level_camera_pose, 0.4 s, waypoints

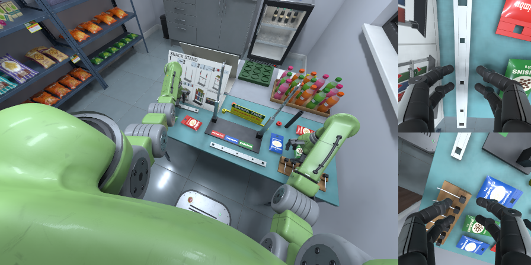R 467 617 245, 0 100 0, -5 0 100, 42, tips 19 -29 146, 18 29 147, -18 28 146, -18 -29 146. L -138 688 645, 0 100 0, -38 0 -93, 39, tips 19 28 146, 18 -27 147, -18 -27 146, -18 28 146. Base. Camera 725, 0 86 51, 100 0 0
R617654311500600500495500600042t500500500i500500500m500500500r500500500 L465672411500600500462500407039t500500500i500500500m500500500r500500500 B500500500

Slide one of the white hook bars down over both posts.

R617654311500600500495500600041t500501501 L465674413500600500463500407039
